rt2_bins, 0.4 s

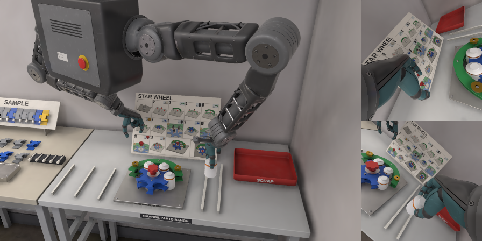R 202 -341 175, 0 0 -100, 78 62 0, 38, tips 15 19 124, 24 72 125, 6 72 125, -10 42 56. L 219 81 141, 0 0 -100, -94 35 0, 34, tips 15 -13 125, 15 -81 126, 6 -44 74, -10 -40 66. Base. Camera -622 -822 860, 70 53 -48, 60 -80 0

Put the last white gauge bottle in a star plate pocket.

0 100 203 128 128 128 181 193 128 128 128 128 128 128 128 128 128 128 128 128 128 128 128 128 128 128 165 128 128 128 128 128 128 128 128 128 128 128 128 128 128 128
